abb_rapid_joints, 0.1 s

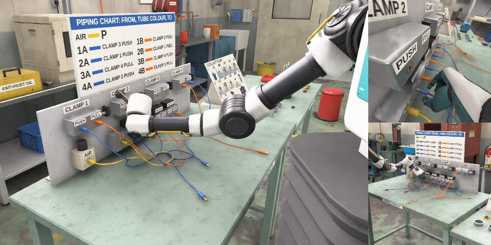R joints 37 19 47 -26 -79 127, 538 -551 60, 40 -21 -89, -56 -83 -5, 9, tips 15 30 124, 15 64 125, 6 43 74, -10 40 66, -22 40 58. Torso joints 389. Base. Camera 394 428 528, -3 -92 -38, -100 3 1
MoveAbsJ [37.4,19.4,47.0,-26.5,-78.7,126.8], vmax, fine, tool0;
g_MoveTo 9.3;
Set_thumb [15.3,29.6,124.0];
Set_index [15.1,64.5,125.3];
Set_middle [6.2,43.4,73.9];
Set_ring [-9.9,40.4,66.0];
Set_little [-21.8,39.8,58.3];
Set_torso [389.4];
Set_base [0.0,0.0,0.0];

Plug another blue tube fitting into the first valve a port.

MoveAbsJ [36.9,18.3,47.0,-29.9,-80.4,130.2], vmax, fine, tool0;
Set_thumb [15.1,29.8,124.0];
Set_index [14.9,64.9,124.9];
Set_middle [6.3,43.5,73.7];
Set_ring [-9.9,40.3,65.5];
Set_little [-20.8,39.7,59.2];
Set_base [0.0,0.1,0.0];
